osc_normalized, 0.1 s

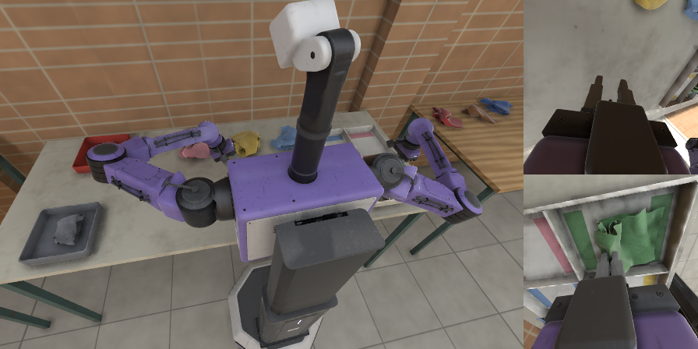R 289 -593 886, 0 1 -100, -100 1 0, 7. L 431 118 902, 0 -42 -91, -2 -91 42, 30. Base. Camera -283 189 1667, 63 -17 -76, -23 -97 3

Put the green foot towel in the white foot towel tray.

[0.036, -0.004, -0.045, 0.000, 0.000, 0.000, 0.91, 0.000, 0.000, 0.000, 0.000, 0.000, 0.000, 0.36, 0.000, 0.000, 0.000]
